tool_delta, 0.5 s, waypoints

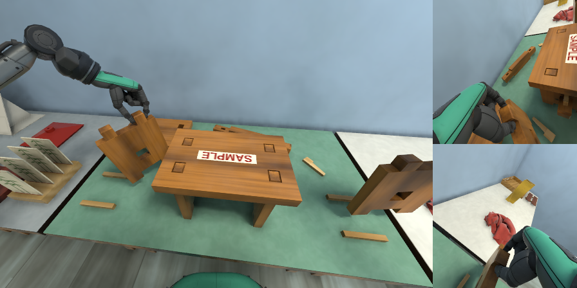R 520 255 214, 2 99 14, 100 -2 3, 14, tips 15 26 124, 15 65 125, 7 45 62, -10 43 56, -22 42 51. L -233 262 387, 11 98 -14, -73 -2 -68, 14, tips 17 -26 125, 16 -64 125, 7 -45 63, -10 -43 56, -22 -41 51. Base. Head 0 39. Camera 1330, 0 70 71, 100 0 0

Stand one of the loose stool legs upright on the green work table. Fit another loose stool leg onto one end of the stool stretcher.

R499499497501500500486t504535485i506469486m500499501r500500500l501500501 L489483524502498493486t505464485i505534484m500500500r501501501l501501500 B500500501
